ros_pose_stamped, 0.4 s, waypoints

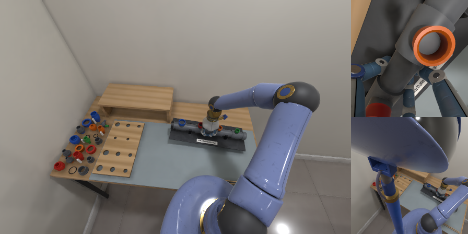R 505 18 76, -2 1 -100, -100 1 2, 16, tips 0 -39 146, 5 1 146, -4 1 146. Base. Camera 18 158 842, 61 6 -79, 10 -100 0
pose: {position: {x: 0.5051, y: 0.0177, z: 0.0757}, orientation: {x: 0.705, y: -0.709, z: -0.011, w: 0.007}}
gripper: {position: 0.0162}
thumb: {thumb_x: 0.0000, thumb_y: -0.0388, thumb_z: 0.1463}
index: {index_x: 0.0051, index_y: 0.0008, index_z: 0.1458}
middle: {middle_x: -0.0043, middle_y: 0.0009, middle_z: 0.1457}
base: {forward: 0.0000, left: 0.0000, turn_left: 0.000}

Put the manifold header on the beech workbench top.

pose: {position: {x: 0.6598, y: 0.0172, z: 0.0877}, orientation: {x: 0.705, y: -0.709, z: 0.002, w: -0.005}}
gripper: {position: 0.0337}
thumb: {thumb_x: 0.0000, thumb_y: -0.0124, thumb_z: 0.1357}
index: {index_x: -0.0267, index_y: -0.0155, index_z: 0.1159}
middle: {middle_x: 0.0280, middle_y: -0.0155, middle_z: 0.1161}
